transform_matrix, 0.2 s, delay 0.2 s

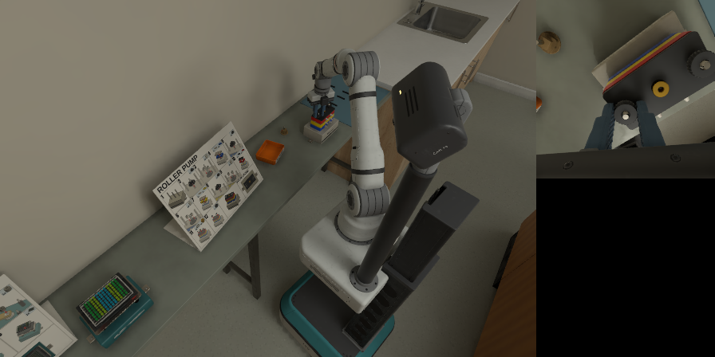R 542 -328 1018, 0 0 -100, -39 -92 0, 25. Base. Camera -185 663 1947, 48 -44 -75, -68 -73 0
matrix: 0.921 -0.391 -0.003 0.542 -0.391 -0.921 -0.003 -0.328 -0.002 0.004 -1.000 1.018; gripper: 0.025
base: 0.000 0.000 0.000

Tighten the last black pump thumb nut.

matrix: 0.920 -0.391 -0.003 0.542 -0.391 -0.920 -0.003 -0.328 -0.002 0.004 -1.000 1.018; gripper: 0.040
